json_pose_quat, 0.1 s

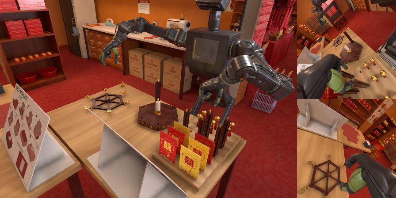R 522 -399 244, 1 1 -100, 86 -51 0, 52, tips 15 13 124, 24 81 126, 6 80 125, -10 40 66, -21 39 59. L 474 239 201, 0 -1 -100, 1 100 -1, 24, tips 15 -20 124, 15 -74 125, 7 -43 74, -10 -40 66, -21 -39 60. Base. Camera 1169 530 626, -63 -59 -50, -68 73 0
{"right": {"position": [0.522, -0.399, 0.244], "rotation": [0.001, -0.868, -0.496, -0.006], "gripper": 0.052, "thumb": [0.015, 0.013, 0.124], "index": [0.024, 0.081, 0.126], "middle": [0.006, 0.080, 0.125], "ring": [-0.010, 0.040, 0.066], "little": [-0.021, 0.039, 0.059]}, "left": {"position": [0.474, 0.239, 0.201], "rotation": [0.001, 0.003, 1.000, -0.004], "gripper": 0.024, "thumb": [0.015, -0.020, 0.124], "index": [0.015, -0.074, 0.125], "middle": [0.007, -0.043, 0.074], "ring": [-0.010, -0.040, 0.066], "little": [-0.021, -0.039, 0.060]}, "base": [0.000, 0.000, 0.000]}

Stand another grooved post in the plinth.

{"right": {"middle": [0.006, 0.081, 0.125]}, "left": {"position": [0.478, 0.255, 0.174], "rotation": [-0.003, 0.011, 1.000, -0.002], "thumb": [0.016, -0.020, 0.124]}}
